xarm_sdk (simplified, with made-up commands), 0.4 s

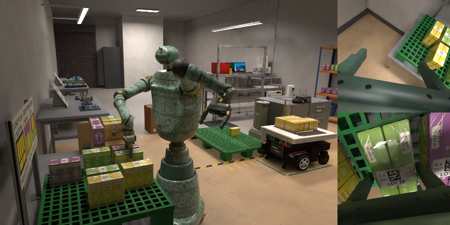R 442 90 258, 0 1 -100, -23 -97 -1, 90. L 220 559 514, 74 16 -66, 21 -98 0, 110. Base. Camera 1082 1409 838, -57 -79 -22, -81 58 0
right.set_servo_cartesian([441.8, 90.3, 258.3, -179.7, -0.2, -13.0])
right.set_gripper_position(693)
left.set_servo_cartesian([219.8, 559.1, 514.4, 180.0, -48.9, 12.2])
left.set_gripper_position(850)
base.move(0.0, 0.0, 0.0)

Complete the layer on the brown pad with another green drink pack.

right.set_servo_cartesian([442.8, 90.4, 259.9, -179.6, -0.2, -13.0])
right.set_gripper_position(485)
left.set_servo_cartesian([219.8, 559.0, 514.4, 180.0, -48.9, 12.2])
base.move(0.0, -0.1, 0.0)
